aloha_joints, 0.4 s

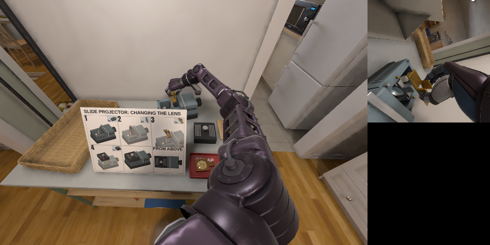R joints 45 62 -28 55 107 -61 -93, 563 -475 172, 47 -11 -88, 54 82 18, 21, tips 13 21 105, 20 55 105, 5 55 106, -9 36 47, -18 35 43. Torso joints 670. Base. Head -48 47. Camera 105 -62 610, 45 -50 -74, -74 -67 0
[0.785, 1.087, -0.487, 0.960, 1.860, -1.073, -1.616, 0.27, 0.013, 0.021, 0.105, 0.020, 0.055, 0.105, 0.005, 0.055, 0.106, -0.009, 0.036, 0.047, -0.018, 0.035, 0.043, 0.670, 0.000, 0.000, 0.000, -0.835, 0.828]

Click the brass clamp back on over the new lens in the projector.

[0.778, 1.049, -0.484, 0.918, 1.860, -1.065, -1.665, 0.08, 0.014, 0.034, 0.102, 0.019, 0.048, 0.104, 0.005, 0.049, 0.103, -0.009, 0.036, 0.047, -0.018, 0.035, 0.043, 0.670, 0.000, 0.000, 0.000, -0.835, 0.828]
